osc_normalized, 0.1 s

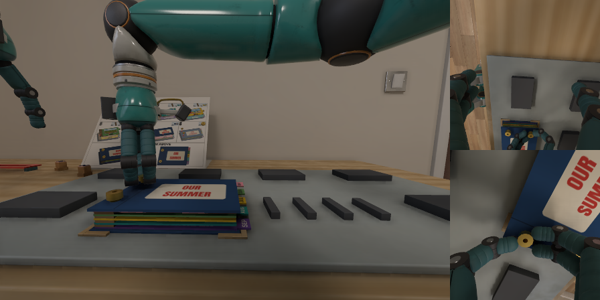R 445 145 39, 0 0 -100, -89 -46 0, 15, tips 0 -16 130, 12 15 131, -12 15 130. L 415 361 144, 0 0 -100, 100 1 0, 124, tips 0 71 146, 12 -70 147, -12 -70 146. Base. Head 1 6. Camera 187 2 119, 99 2 -10, 2 -100 0

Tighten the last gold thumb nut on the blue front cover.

[-0.002, 0.002, 0.001, 0.000, -0.002, 0.333, 0.86, 0.000, -0.006, -0.003, 0.000, 0.000, 0.000, 0.000, 0.009, 0.000, 0.000, 0.000, 0.000, 0.000, 0.000, 0.000, -0.96, 0.000, 0.000, 0.000, 0.000, 0.000, 0.000, 0.000, 0.000, 0.000, 0.000, 0.000, 0.000, 0.000, 0.000]
